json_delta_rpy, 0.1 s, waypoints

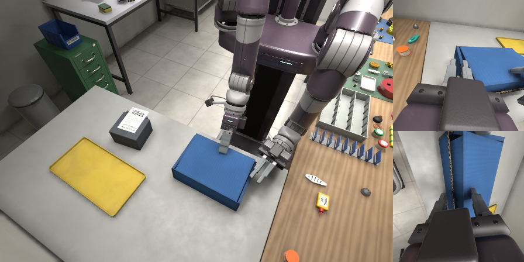R 464 -4 98, 50 9 -86, 85 15 50, 58. L 524 133 93, 92 -23 -31, -24 -97 1, 16. Base. Camera 857 102 710, -52 -29 -80, -49 87 0

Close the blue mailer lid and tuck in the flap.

{"right": {"position": {"x": 0.1, "y": -1.0, "z": -22.2}, "rotation": {"roll": 0.3, "pitch": -1.2, "yaw": 0.1}, "grip": 0.61}, "left": {"position": {"x": 0.0, "y": -0.1, "z": -8.0}, "rotation": {"roll": 0.4, "pitch": 1.1, "yaw": 0.6}}, "base": {"forward": -0.8, "left": 0.8, "turn_left": 0.0}}
